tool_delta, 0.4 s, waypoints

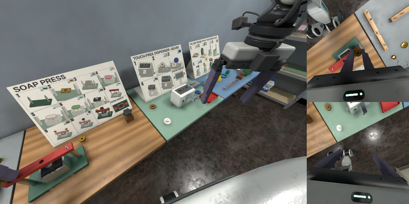R 239 236 257, 0 100 0, 100 0 2, 128. L -436 369 64, -1 100 0, -99 0 -16, 29. Base. Camera 1283, 0 70 72, 100 0 0

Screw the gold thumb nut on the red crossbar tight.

R500500500 L501499499500500516515 B500500500
